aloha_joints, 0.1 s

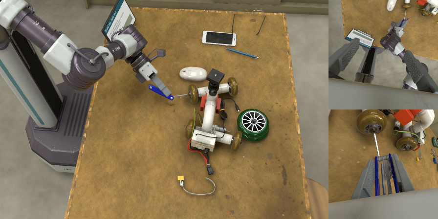R joints 51 24 -89 87 -67 -90 -69, 562 -221 853, 69 -46 -56, 19 -63 75, 36. L joints 146 -15 -140 76 -30 66 -166, 511 -69 1290, 0 0 -100, 0 -100 0, 104. Torso joints 835. Camera 629 -891 1896, -6 50 -86, 100 8 -2
[2.546, -0.259, -2.438, 1.327, -0.520, 1.148, -2.905, 1.00, 0.887, 0.425, -1.550, 1.519, -1.162, -1.577, -1.202, 0.35, 0.835]

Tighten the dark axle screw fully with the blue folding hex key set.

[2.544, -0.261, -2.437, 1.325, -0.521, 1.148, -2.904, 1.00, 0.824, 0.302, -1.569, 1.330, -1.168, -1.788, -1.258, 0.00, 0.835]
